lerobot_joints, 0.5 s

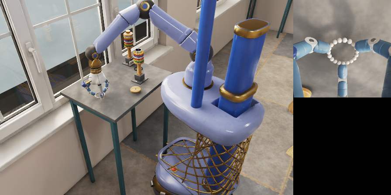R joints -24 53 39 89 -39 53 93, 399 396 816, 0 0 -100, 96 -30 0, 48, tips 0 -31 134, 29 15 135, -27 17 134. Torso joints 500. Base. Camera -609 891 1609, 62 -51 -60, -64 -76 -2
{"j1.pos": -23.6, "j2.pos": 52.6, "j3.pos": 39.1, "j4.pos": 89.3, "j5.pos": -39.0, "j6.pos": 52.5, "j7.pos": 93.4, "grip.pos": 34, "thumb_x.pos": 0.0, "thumb_y.pos": -31.5, "thumb_z.pos": 134.0, "index_x.pos": 29.1, "index_y.pos": 15.4, "index_z.pos": 134.6, "middle_x.pos": -26.9, "middle_y.pos": 16.5, "middle_z.pos": 134.1, "t1.pos": 499.8, "forward.pos": 0.0, "left.pos": 0.0, "turn_left.pos": 0.0}

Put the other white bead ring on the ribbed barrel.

{"j1.pos": -22.0, "j2.pos": 51.0, "j3.pos": 40.7, "j4.pos": 90.4, "j5.pos": -39.0, "j6.pos": 53.6, "j7.pos": 93.3, "grip.pos": 23, "thumb_x.pos": 0.0, "thumb_y.pos": -13.5, "thumb_z.pos": 124.0, "index_x.pos": 3.1, "index_y.pos": 3.4, "index_z.pos": 119.6, "middle_x.pos": -5.9, "middle_y.pos": 0.5, "middle_z.pos": 120.1, "t1.pos": 499.5, "forward.pos": 0.0, "left.pos": 0.1, "turn_left.pos": 0.0}
